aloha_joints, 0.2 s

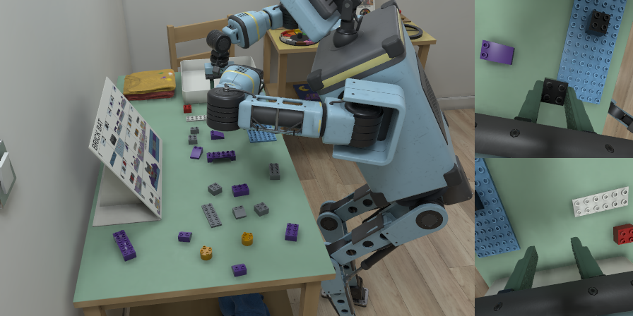R joints 132 41 -109 88 98 -78 -66, 577 -257 87, 0 0 -100, 93 36 0, 48. L joints 124 9 -100 104 -98 64 28, 434 -86 75, 10 -28 -95, -93 -36 0, 30. Torso joints 344. Base. Camera 125 1266 893, 20 -79 -57, -97 -24 -1
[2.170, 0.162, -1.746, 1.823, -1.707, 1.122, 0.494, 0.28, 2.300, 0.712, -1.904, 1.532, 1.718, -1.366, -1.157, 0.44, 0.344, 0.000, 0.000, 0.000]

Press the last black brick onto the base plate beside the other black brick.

[2.158, -0.002, -1.735, 1.696, -1.713, 1.131, 0.536, 0.00, 2.303, 0.713, -1.903, 1.534, 1.719, -1.368, -1.156, 0.44, 0.343, 0.000, 0.000, 0.000]
